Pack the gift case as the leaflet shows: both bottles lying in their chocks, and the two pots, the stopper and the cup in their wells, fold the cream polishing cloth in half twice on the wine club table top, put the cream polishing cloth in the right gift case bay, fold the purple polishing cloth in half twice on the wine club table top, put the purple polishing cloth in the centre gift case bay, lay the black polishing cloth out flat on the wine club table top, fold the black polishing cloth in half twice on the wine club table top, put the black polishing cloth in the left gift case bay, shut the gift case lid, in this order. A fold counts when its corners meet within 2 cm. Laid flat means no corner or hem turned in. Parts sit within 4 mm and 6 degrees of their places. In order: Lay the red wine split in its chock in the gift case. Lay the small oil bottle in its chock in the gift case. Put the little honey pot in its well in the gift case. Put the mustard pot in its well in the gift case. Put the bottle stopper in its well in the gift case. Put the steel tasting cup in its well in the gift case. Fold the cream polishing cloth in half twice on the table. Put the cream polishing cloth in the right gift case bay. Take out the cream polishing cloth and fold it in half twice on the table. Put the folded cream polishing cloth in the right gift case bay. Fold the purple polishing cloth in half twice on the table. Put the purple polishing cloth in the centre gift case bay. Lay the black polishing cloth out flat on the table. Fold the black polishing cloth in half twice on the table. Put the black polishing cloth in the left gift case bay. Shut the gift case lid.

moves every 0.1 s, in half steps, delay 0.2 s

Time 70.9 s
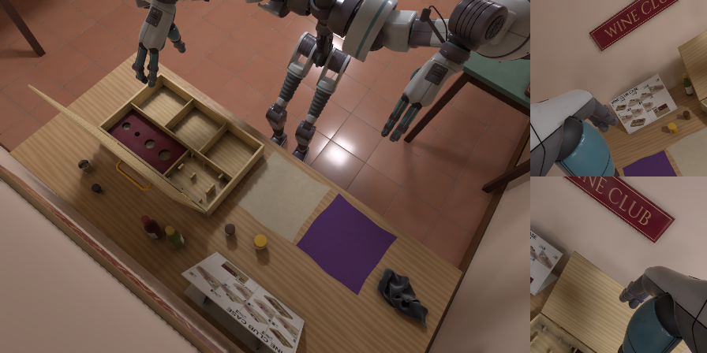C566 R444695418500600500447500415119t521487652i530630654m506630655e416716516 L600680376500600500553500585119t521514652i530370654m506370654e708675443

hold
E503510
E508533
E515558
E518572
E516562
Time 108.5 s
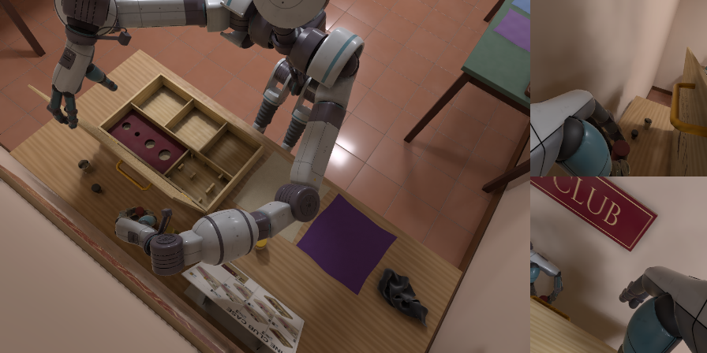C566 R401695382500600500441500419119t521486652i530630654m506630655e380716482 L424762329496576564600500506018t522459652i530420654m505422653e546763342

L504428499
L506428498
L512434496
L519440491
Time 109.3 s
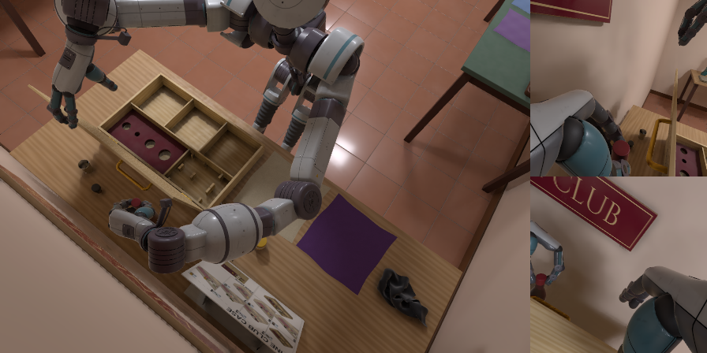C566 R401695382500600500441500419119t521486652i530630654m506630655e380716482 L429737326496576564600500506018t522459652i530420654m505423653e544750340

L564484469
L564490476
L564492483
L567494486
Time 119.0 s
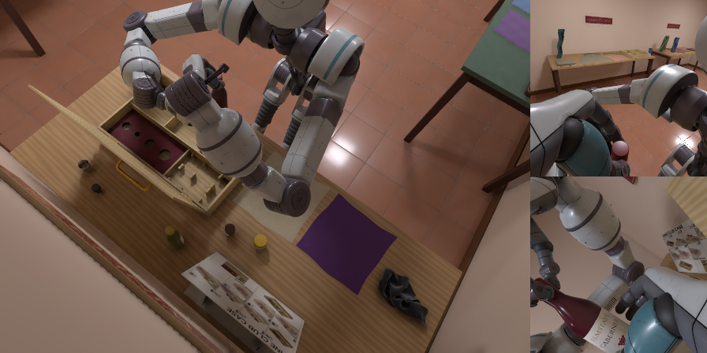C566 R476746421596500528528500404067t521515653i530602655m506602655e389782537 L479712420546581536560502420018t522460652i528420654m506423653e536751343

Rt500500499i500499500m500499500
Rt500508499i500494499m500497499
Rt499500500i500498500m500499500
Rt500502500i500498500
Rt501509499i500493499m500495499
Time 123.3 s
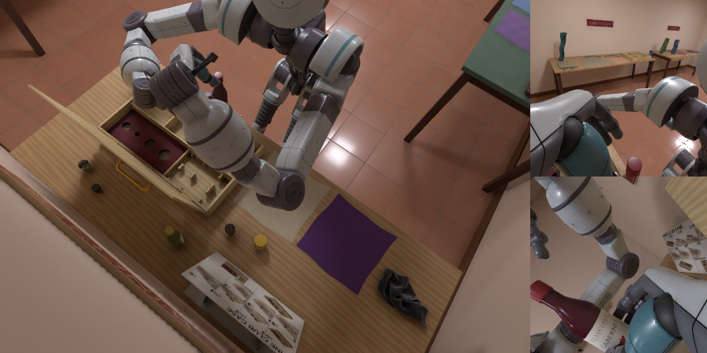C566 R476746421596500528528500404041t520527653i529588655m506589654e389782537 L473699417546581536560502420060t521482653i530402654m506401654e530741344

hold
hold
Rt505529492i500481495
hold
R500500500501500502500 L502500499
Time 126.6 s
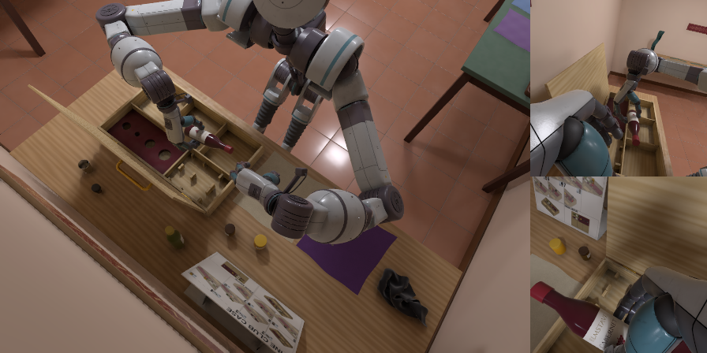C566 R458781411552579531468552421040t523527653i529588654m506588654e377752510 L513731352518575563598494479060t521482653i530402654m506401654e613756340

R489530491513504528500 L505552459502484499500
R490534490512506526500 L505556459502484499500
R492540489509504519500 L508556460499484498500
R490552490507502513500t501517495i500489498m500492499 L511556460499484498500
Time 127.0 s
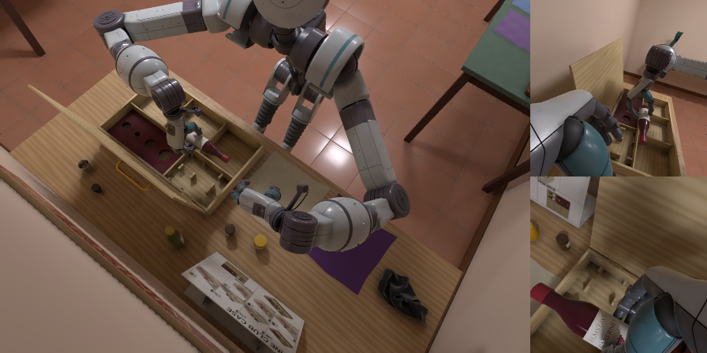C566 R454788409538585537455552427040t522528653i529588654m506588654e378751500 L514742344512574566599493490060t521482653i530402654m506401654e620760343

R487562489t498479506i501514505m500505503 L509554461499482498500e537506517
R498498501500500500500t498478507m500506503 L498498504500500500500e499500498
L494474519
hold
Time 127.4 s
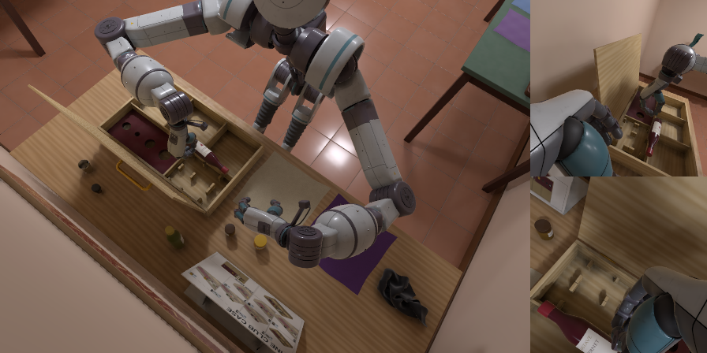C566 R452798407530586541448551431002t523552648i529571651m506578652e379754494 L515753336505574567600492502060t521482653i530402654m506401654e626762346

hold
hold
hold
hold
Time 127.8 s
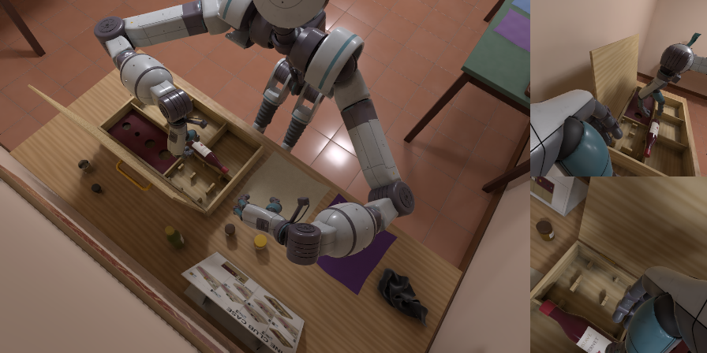C566 R452794408531586540449551431032t521532653i530584654m506584654e379753494 L514750338507574567600492498060t521482653i530402654m506401654e624762345

hold
hold
hold
hold
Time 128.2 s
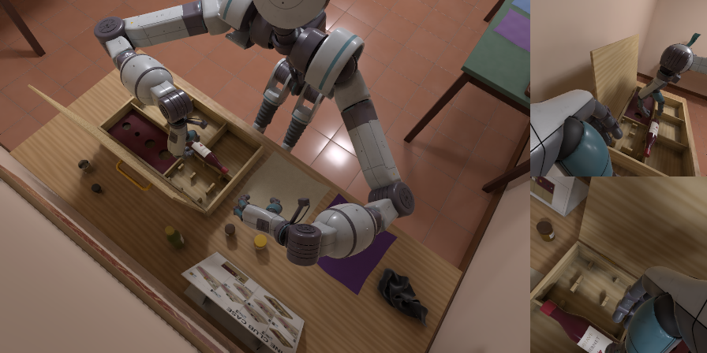C566 R452794408531586540449551431032t521532653i530584654m506584654e379753494 L515750338507574567600492498060t521482653i530402654m506401654e624762345

hold
R504504505495500504500t500499500i500502500m500501500
R505508511489500508500i500501500
R508510514485502513500t500496500i500505500m500504500
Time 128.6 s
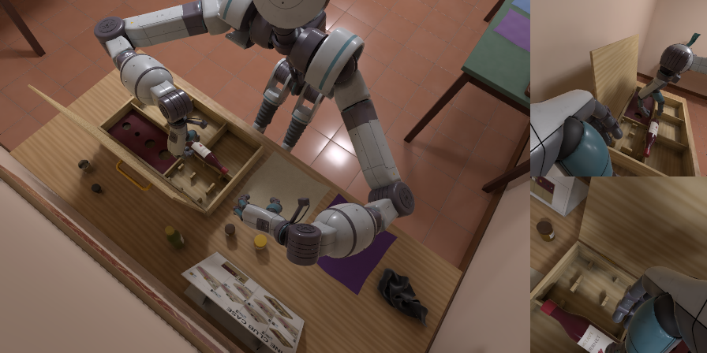C566 R452794408531586540449551431032t521532653i530584654m506584654e379753494 L515750338507574567600492498060t521482653i530402654m506401654e624762345

R510512517482502516500t500499500i500501500m500501500
R513514518480502517500t500496500i500504500m500504500
R513516518479502518500t500499500i500501500m500501500
R510516517479502518500t500495500i500504500m500505500
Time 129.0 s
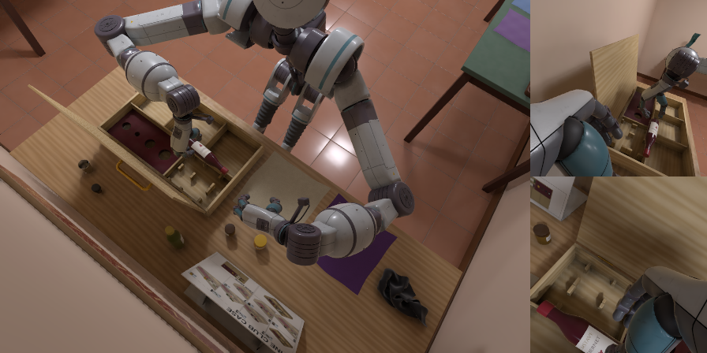C566 R454796410524592531444539427037t521529653i530587654m506587654e379754497 L515750338507574567600492498060t521482653i530402654m506401654e624762345

R510516517480502517500t500499500i500501500m500501500
R508514514485502513500t500496500i500504500m500504500e502506506
R505508506491502509500t500493500i500506500m500506500
Rt500490500i500509500m500509500
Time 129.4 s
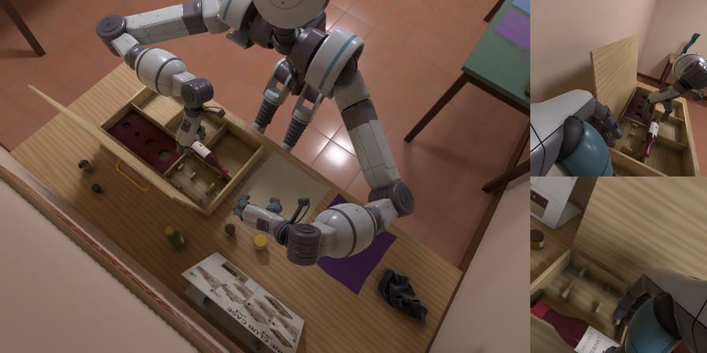C566 R455800413512598517439521423044t521526653i530590654m506590654e379756500 L515750338507574567600492498060t521482653i530402654m506401654e624762345

Ri500508500m500508500
hold
hold
hold
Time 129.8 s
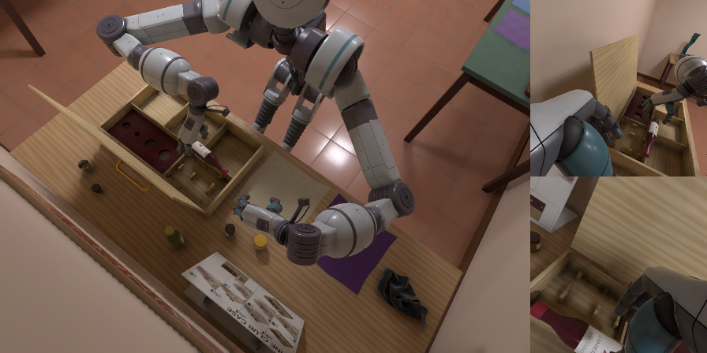C566 R456801413509599513438515423060t521518653i530598654m506598655e379756500 L515750338507574567600492498060t521482653i530402654m506401654e624762345

R500502500 L501492502e493504500
R500504500e503490508 L501484502e487504502
R500504500502500499500e507482513 L500474500498500501500e484496505
Re509476516 L500466500e483484507
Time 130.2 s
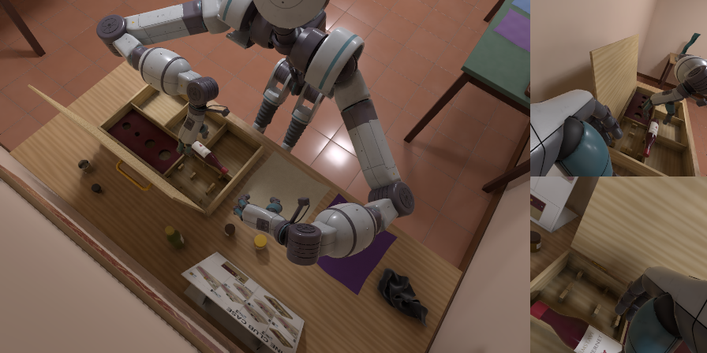C566 R456801413509599513438515423063t521517653i530600654m506600654e379756500 L515750338507574567600492498060t521482653i530402654m506401654e624762345

Re511470519 L501462502e484476509
R501504502e514466522 L501458502e485470511
Re515462524 L501458502e487464512
Re515460524 L500460500e486462515
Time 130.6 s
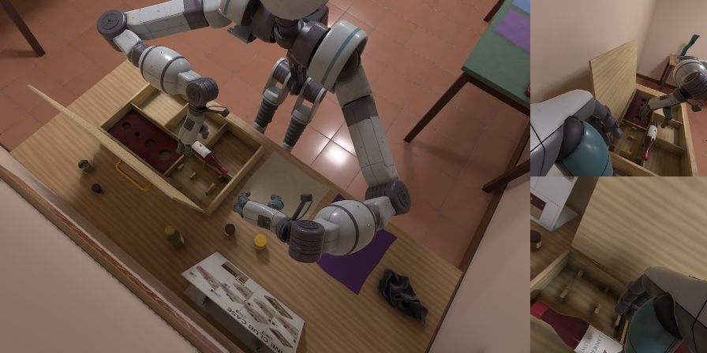C566 R456801413509599514438516423063t521517653i530600654m506600654e381752503 L515742338507575566600493498060t521482653i530402654m506401654e621760347

Re516460523 L500460500498500501500e486464515
R501500502e516462523 L500466500e485468516
R498500501e514466519 L500474500e486474515
R500498500e512472516 L497482500502502499500e484482512
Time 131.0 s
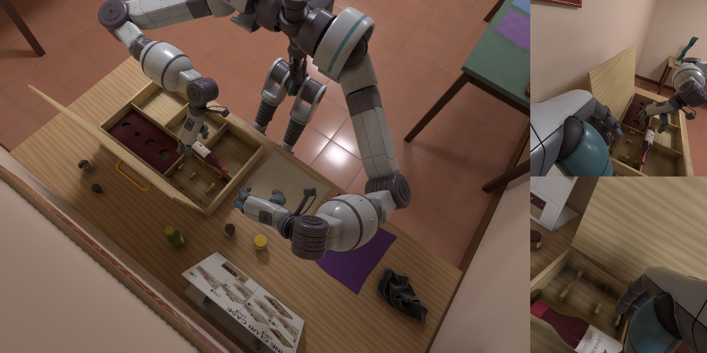C566 R456801413509599514438516423063t521517653i530600654m506600654e384743507 L515733338506575566600493498060t521482653i530402654m506401654e618752350

R500498500e508482511 Le484492509
R500496500498500501500e505490506 L498502497500500497500
L499504498e492506503
R500500500
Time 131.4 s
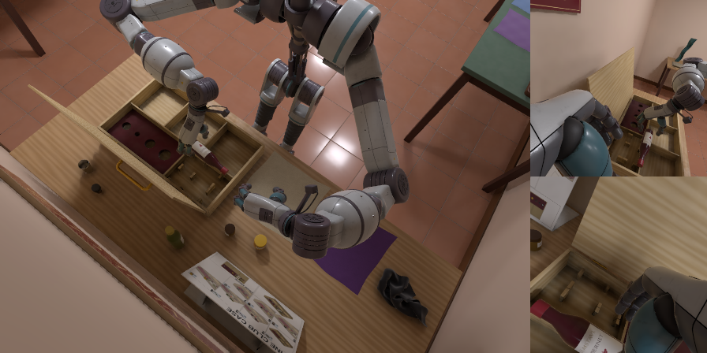C566 R456801414509599514438517423063t521517653i530600654m506600654e387738510 L515729338507574567600493498060t521482653i530402654m506401654e615749353

L500498500
hold
L500496500500500500500
R501502502497500502500 L500498500
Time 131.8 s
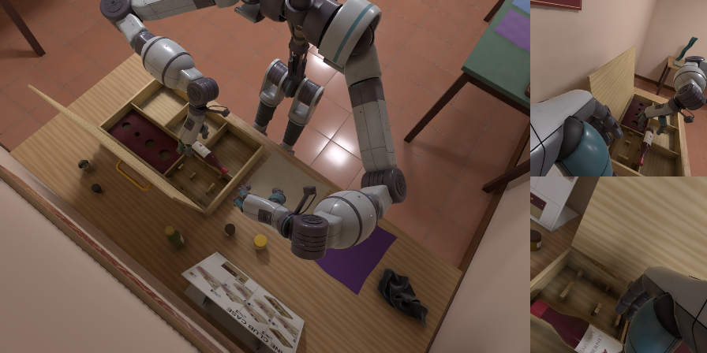C566 R456801413509599513438516423063t521517653i530600654m506600654e387737510 L515730338507574567600492498060t521482653i530402654m506401654e614750353

R505506506492500506500t501501500i500499500m500499500
R507512513488502511500t501497500i500502500m500502500
R510516517483502515500t501500500i500499500m500499500
R513520518480502517500t500497500i500502500m500502500
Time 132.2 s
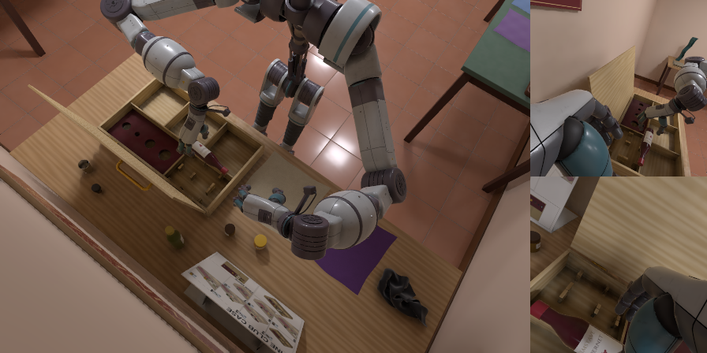C566 R456802414507599511438513423063t521517653i530600654m506600654e387738511 L514730338507574567600492498060t521482653i530402654m506401654e614750353

R514524519479502518500t500494500i500505500m500505500
R508530514483502515500m500506500e507526507
R502538506
R497546500
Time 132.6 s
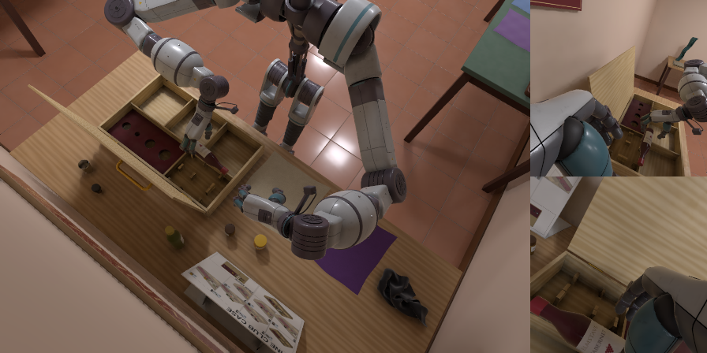C566 R458806417496600498436496423068t521514653i530602654m506602654e389744513 L515730338507574567600492498060t521482653i530402654m506401654e614750353

R496550498
R496542498
R499530498
R502516499
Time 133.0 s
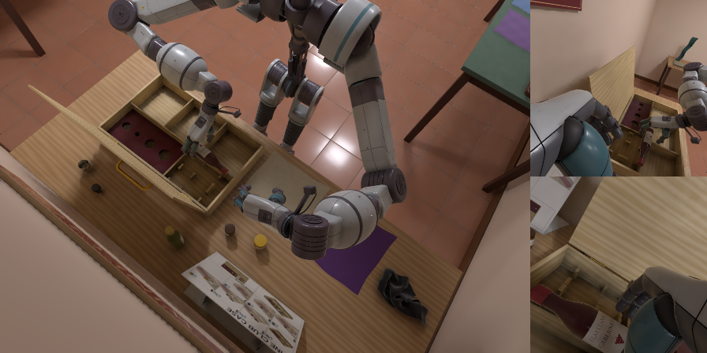C566 R458815417493600495436491424076t521510653i530606654m506606654e390749514 L515730338507574567600492498060t521482653i530402654m506401654e614749353

hold
hold
R500500500t500501500i499499500
R499504498t500505500i499495500m500496500
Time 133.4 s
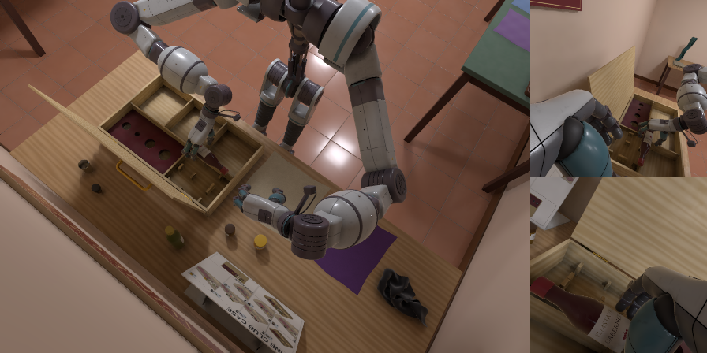C566 R458819417493600495436491424076t521510653i530606654m506606654e391751515 L515730338507574567600492498060t521482653i530402654m506401654e614749353

R496506495t500507500i500494500m500493500e498494497
Rt500505500i500495500m500490500e496494495
Rt500504500i500495500m500495500
Rt500503500i500495500m500495500
Rt500503500
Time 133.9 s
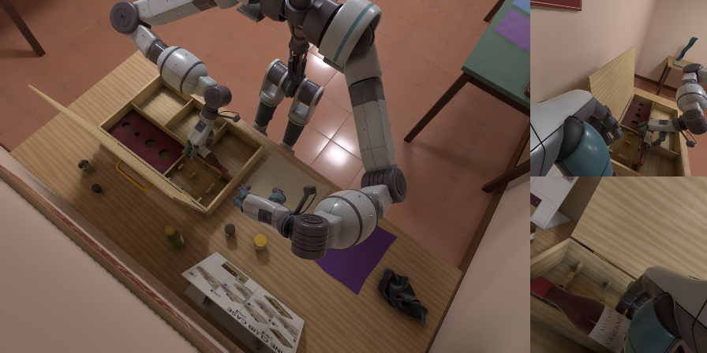C566 R457820416493600495436491424064t522515653i530600654m506600655e391750514 L515730338507574567600492498060t521482653i530402654m506401654e614749353

Rt500504500m500498500
Ri500498500m500499500
Rt500510499i500493499m500496499
Rt500501500i500498500m500498500
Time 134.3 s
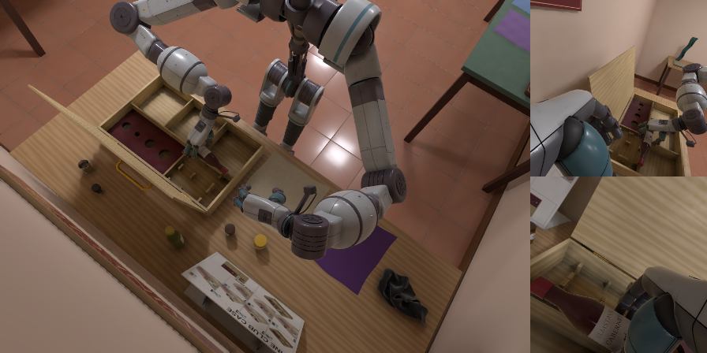C566 R457820416493600495436491424056t522519653i530596654m506595655e391750514 L515730338507574567600492498060t521482653i530402654m506401654e614749353

Rt500503500i500496500m500496500
Rt500498500i500502500m500496500
Ri500502500m500495500
Rt500501500i500500501m500499500
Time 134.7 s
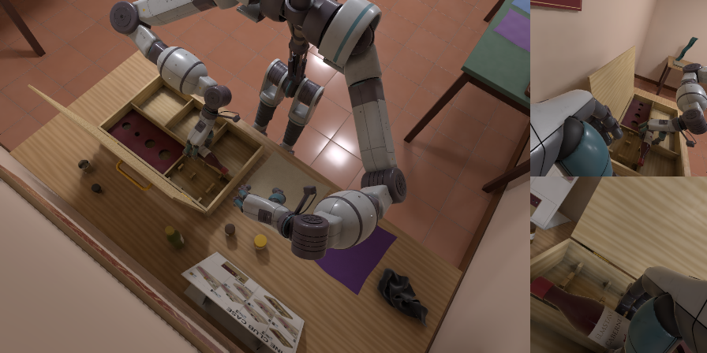C566 R457820416493600495436491424048t522523653i530592654m506592654e391750514 L515730338507574567600492498060t521482653i530402654m506401654e614749353

Rt501515498i500490499m500497499
Rt502529493i500481496m500492497
Rt503537489i500477494m500488496
Rt503535490m500487496
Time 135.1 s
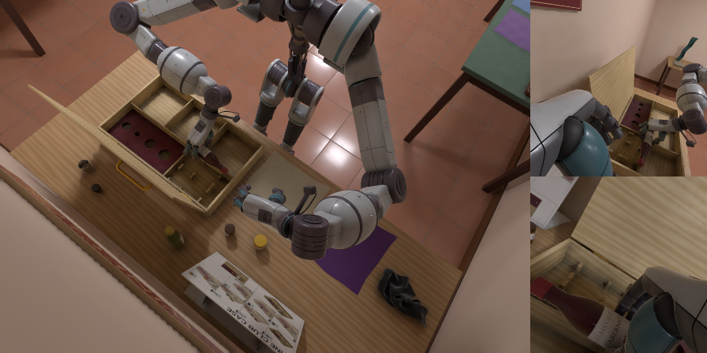C566 R457820416493600495436491424045t522525653i530590654m506591654e391750514 L515730338507574567600492498060t521482653i530402654m506401654e614749353

Rt503535489i499477494m501486496
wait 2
R499490498
R499484498
R498480494503500498500
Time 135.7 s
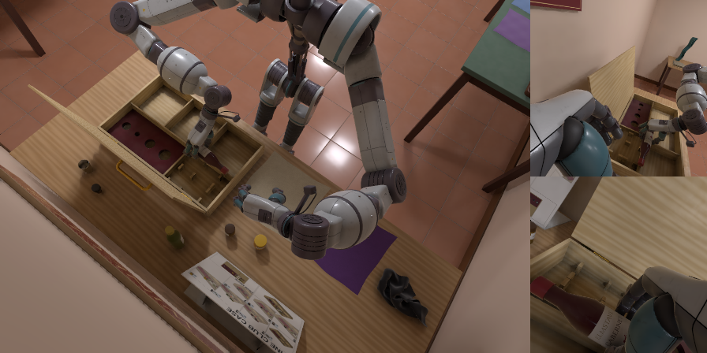C566 R457820417493600495436491424042t522527653i529589654m506590654e391750514 L515730338507574567600492498060t521482653i530402654m506401654e614749353

R495482489505498494500
R493484483510496490500
R490492480513496488500
R490496475514496485500
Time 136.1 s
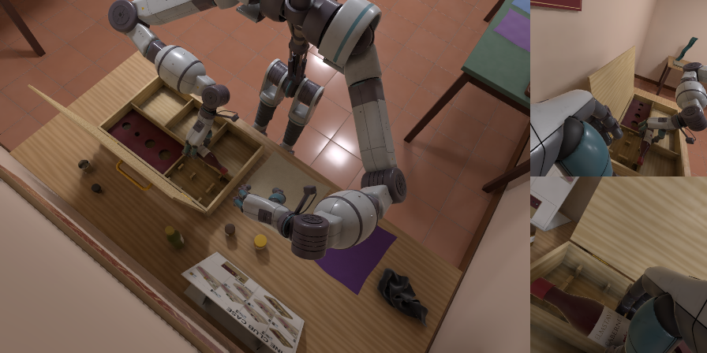C566 R456817415495600497436495423042t522527653i529590654m506590654e390748513 L515730338507574567600492498060t521482653i530402654m506401654e614749353

R488498477514496485500
R488496477514496485500
R488496477512496486500e495480484
R489496478513498488500e495480484
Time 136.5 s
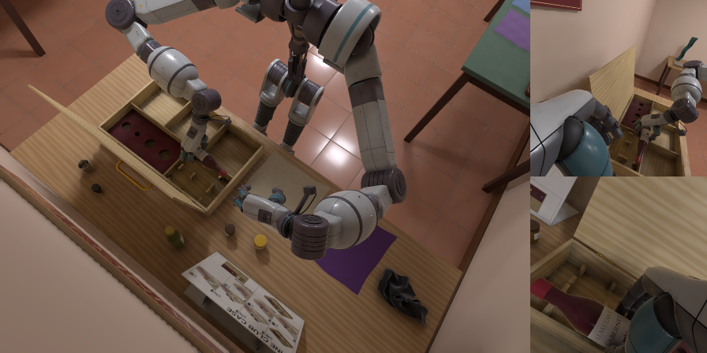C566 R455817411505600508439509421042t522527653i529590654m506590654e389745511 L514730338507574567600492498060t521482653i530402654m506401654e614749353

R491500481515498487500e498486484
R490504483515498487500e501490484
R491514487515500487500e501496484
R492516489515500487500
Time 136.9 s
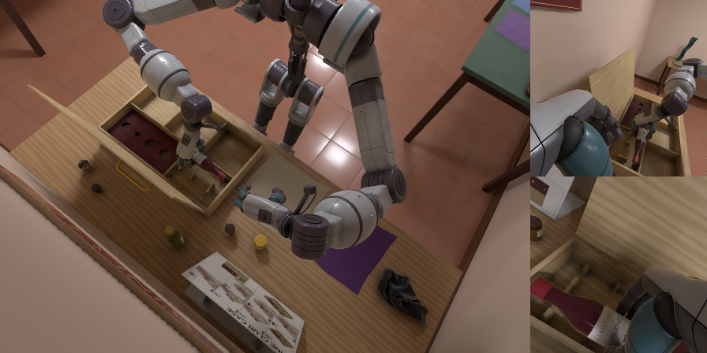C566 R453816407514597519442523422042t522527653i529590654m506590654e388741508 L515730338507574566600492498060t521482653i530402654m506401654e614749353

R493514487515500489500
R496516491511500492500
R498520494508500494500
R498518497
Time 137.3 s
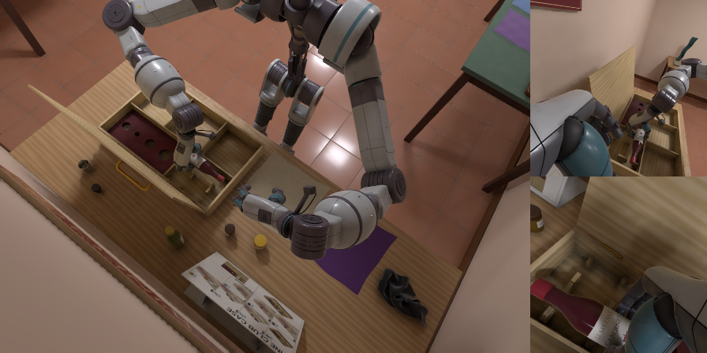C566 R452820405522593529445537425042t522527653i529590654m506590654e389741504 L514730338507574567600492498060t521482653i530402654m506401654e614749353

R499512498
R500504500
hold
hold
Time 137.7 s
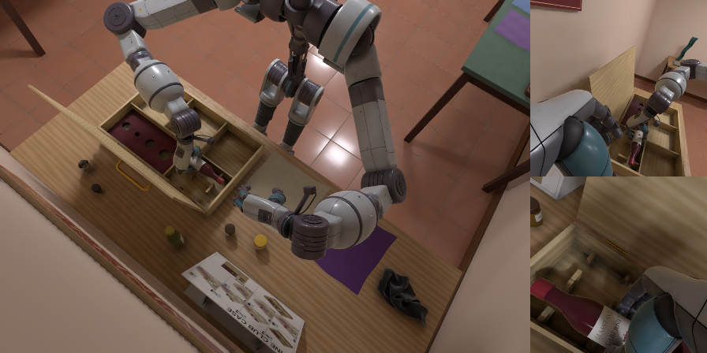C566 R452824404523592532445540426042t522527653i529590654m506590654e390743502 L514730338507574567600492498060t521482653i530402654m506401654e614749353

R500498500499500498500
R500502500498502497500
R498506501496502495500
R497508502495502494500
R496506501495502494500
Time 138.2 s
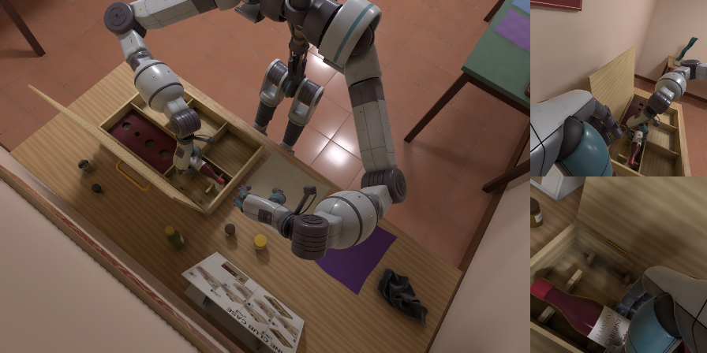C566 R452824404525592531445540426042t522527653i529590654m506590654e390743503 L515730338507574567600492498060t521482653i530402654m506401654e614749353

R496506501
R498508501
R498510501499500498500
R498510501
